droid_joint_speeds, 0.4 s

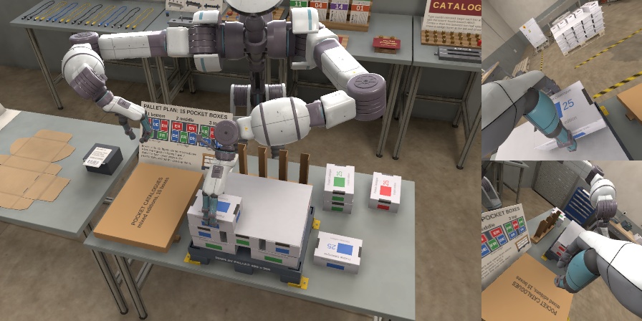R joints 150 95 -112 119 124 -80 -57, 475 -421 1086, 0 0 -100, 12 99 0, 20, tips 22 38 153, 30 78 155, 6 78 154. L joints 122 21 -101 107 54 -71 84, 715 -132 976, 1 -3 -100, -98 20 -2, 114, tips 21 9 153, 30 -125 154, 6 -125 155. Torso joints 437. Base. Camera 1657 38 2035, -74 -6 -67, -4 100 -5

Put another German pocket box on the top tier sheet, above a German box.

[-0.01, 0.00, -0.01, 0.00, -0.01, 0.01, -0.01, 0.83, 0.000, 0.000, 0.000, 0.000, 0.000, 0.000, 0.000, 0.000, 0.000, 0.06, 0.02, 0.02, 0.02, 0.08, -0.01, -0.03, 0.00, 0.000, 0.006, -0.003, 0.000, -0.004, 0.000, 0.000, -0.005, 0.000, 0.007, 0.000, 0.000, 0.000]
